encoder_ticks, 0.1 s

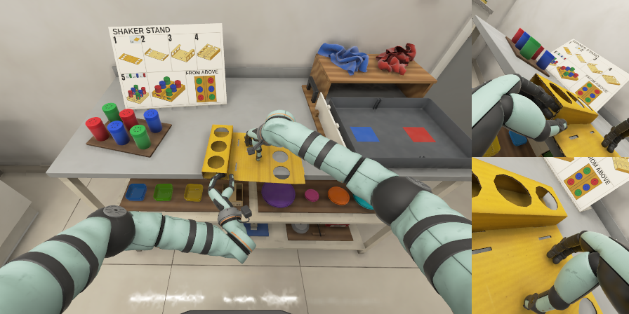R joints 63 26 -52 67 59 -64 45, 631 -60 834, 1 0 -100, 92 39 1, 60, tips 13 3 104, 18 75 105, 4 75 105. L joints 59 13 -97 77 20 -132 -105, 522 27 837, 94 -33 -2, -33 -94 -5, 12, tips 14 -27 104, 17 -52 105, 3 -51 104. Torso joints 246. Base. Head 0 42. Camera 136 -1 1369, 66 0 -75, 0 -100 0
2766,2345,1454,2813,2724,1316,2561,60,13,3,104,18,75,105,4,75,105,2717,2202,944,2925,2270,541,852,12,14,-27,104,17,-52,105,3,-51,104,246,0,0,2048,2047,2526

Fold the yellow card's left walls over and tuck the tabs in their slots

2762,2342,1451,2802,2729,1321,2550,61,11,3,104,18,76,105,4,77,106,2683,2224,964,2989,2253,507,883,14,14,-27,104,17,-51,105,3,-56,105,245,0,0,2048,2047,2526
